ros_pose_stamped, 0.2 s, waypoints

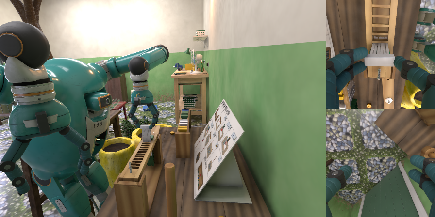R 310 -462 294, 0 0 -100, 68 74 0, 84, tips 0 -51 145, 12 50 147, -12 50 147. L 353 -33 231, 2 0 -100, -100 -3 -2, 38, tips 0 27 145, 12 -26 146, -12 -29 146. Base. Camera 589 -726 504, -21 94 -28, 98 20 -6
right_pose: {position: {x: 0.3102, y: -0.4623, z: 0.2937}, orientation: {x: -0.362, y: -0.932, z: 0.001, w: 0.002}}
right_gripper: {position: 0.0836}
right_thumb: {thumb_x: 0.0000, thumb_y: -0.0508, thumb_z: 0.1449}
right_index: {index_x: 0.0115, index_y: 0.0500, index_z: 0.1465}
right_middle: {middle_x: -0.0115, middle_y: 0.0497, middle_z: 0.1466}
left_pose: {position: {x: 0.3530, y: -0.0328, z: 0.2307}, orientation: {x: -0.717, y: 0.697, z: -0.005, w: 0.007}}
left_gripper: {position: 0.0375}
left_thumb: {thumb_x: 0.0000, thumb_y: 0.0271, thumb_z: 0.1451}
left_index: {index_x: 0.0115, index_y: -0.0263, index_z: 0.1464}
left_middle: {middle_x: -0.0115, middle_y: -0.0287, middle_z: 0.1463}
base: {forward: 0.0000, left: 0.0000, turn_left: 0.000}

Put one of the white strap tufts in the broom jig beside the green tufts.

right_pose: {position: {x: 0.3103, y: -0.4622, z: 0.2935}, orientation: {x: -0.362, y: -0.932, z: 0.001, w: 0.002}}
right_gripper: {position: 0.0841}
right_thumb: {thumb_x: 0.0000, thumb_y: -0.0511, thumb_z: 0.1449}
right_index: {index_x: 0.0115, index_y: 0.0503, index_z: 0.1464}
right_middle: {middle_x: -0.0115, middle_y: 0.0507, middle_z: 0.1464}
left_pose: {position: {x: 0.3544, y: -0.0326, z: 0.2037}, orientation: {x: -0.717, y: 0.697, z: -0.005, w: 0.007}}
left_gripper: {position: 0.0223}
left_thumb: {thumb_x: 0.0000, thumb_y: 0.0198, thumb_z: 0.1431}
left_index: {index_x: 0.0115, index_y: -0.0234, index_z: 0.1459}
left_middle: {middle_x: -0.0115, middle_y: -0.0199, middle_z: 0.1444}
